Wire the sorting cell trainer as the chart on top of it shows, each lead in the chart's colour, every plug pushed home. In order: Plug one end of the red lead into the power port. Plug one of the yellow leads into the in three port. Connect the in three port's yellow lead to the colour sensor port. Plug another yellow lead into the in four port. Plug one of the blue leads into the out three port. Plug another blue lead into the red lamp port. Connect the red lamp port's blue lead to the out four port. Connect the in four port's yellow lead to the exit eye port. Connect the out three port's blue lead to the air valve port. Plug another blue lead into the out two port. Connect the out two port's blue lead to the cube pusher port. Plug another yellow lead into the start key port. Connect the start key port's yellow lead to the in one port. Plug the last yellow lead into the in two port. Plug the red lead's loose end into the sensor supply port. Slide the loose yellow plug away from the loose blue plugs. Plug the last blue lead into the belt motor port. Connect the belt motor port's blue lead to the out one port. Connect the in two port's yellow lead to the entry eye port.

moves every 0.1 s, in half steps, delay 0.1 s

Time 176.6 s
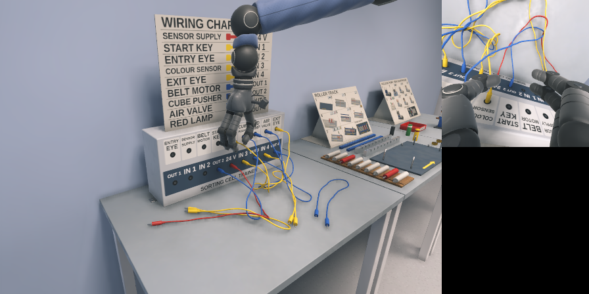C521 R514577443494600497444495418065t500456673i515543675m485543675e618460465

R464568415494476503500
R466580417494476503500i500503502
R467578423494478503500t500499500
R469578428492478501500
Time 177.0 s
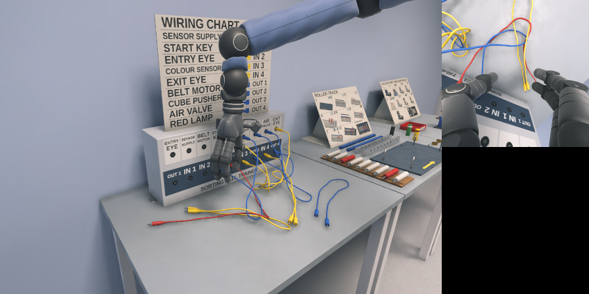C521 R507593425495600492459490409070t500454676i515546678m485546678e606469462

R474568438494482501500
R480554452496486502500t500499500e465534485
R489534473498492502500
R497518486
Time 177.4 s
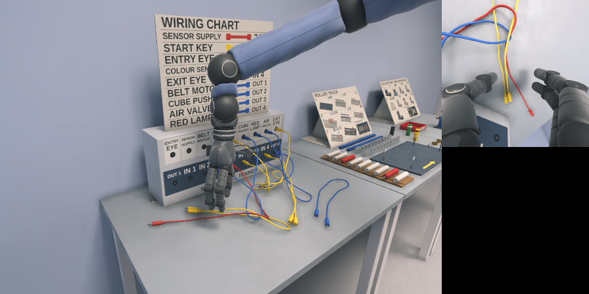C521 R502607414496599487470487405072t500452677i515547678m485546678e598477459

R499506494500498500500
R500500496
hold
hold
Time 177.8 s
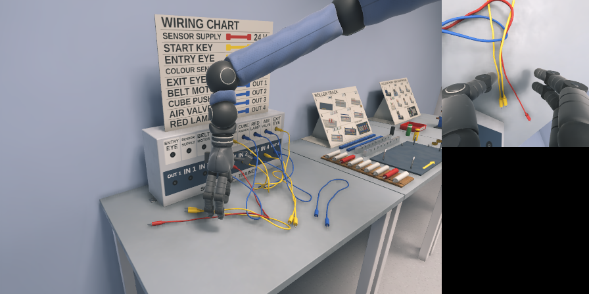C521 R501608413496599487472486405072t500452677i515547678m485546678e597477458

hold
R508504497
R516512499
R522520498
R524524498498500502500
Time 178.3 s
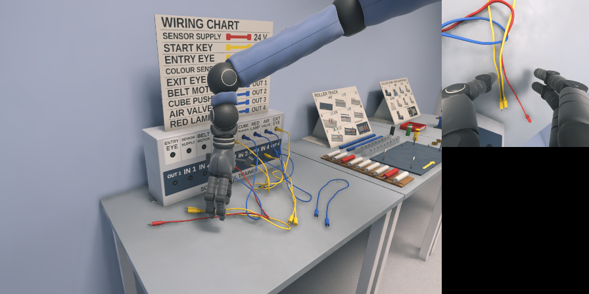C521 R504610413496599487471486405072t500452677i515547678m485546678e599479458

R518524494
R511522491500500500500
R500512480
R498506474
